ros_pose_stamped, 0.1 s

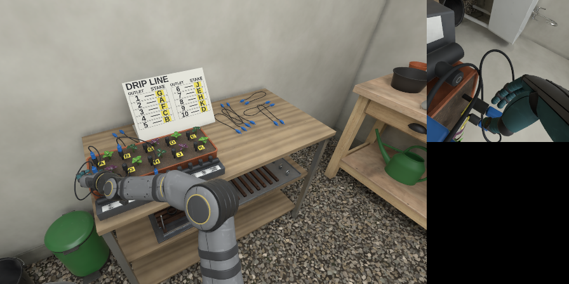R 637 217 968, 92 -13 -36, 14 99 1, 26, tips 13 21 104, 17 58 105, 3 61 105. Base. Camera -25 64 1544, 71 -32 -63, -41 -91 0
pose: {position: {x: 0.6367, y: 0.2174, z: 0.9684}, orientation: {x: 0.060, y: 0.823, z: -0.036, w: 0.563}}
gripper: {position: 0.0261}
thumb: {thumb_x: 0.0128, thumb_y: 0.0206, thumb_z: 0.1044}
index: {index_x: 0.0174, index_y: 0.0580, index_z: 0.1053}
middle: {middle_x: 0.0032, middle_y: 0.0607, middle_z: 0.1050}
base: {forward: 0.0000, left: 0.0000, turn_left: 0.000}

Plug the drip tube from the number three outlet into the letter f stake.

pose: {position: {x: 0.6367, y: 0.2174, z: 0.9682}, orientation: {x: 0.060, y: 0.823, z: -0.037, w: 0.563}}
gripper: {position: 0.0248}
thumb: {thumb_x: 0.0128, thumb_y: 0.0209, thumb_z: 0.1044}
index: {index_x: 0.0173, index_y: 0.0579, index_z: 0.1053}
middle: {middle_x: 0.0042, middle_y: 0.0577, middle_z: 0.1054}
base: {forward: 0.0002, left: 0.0001, turn_left: 0.000}
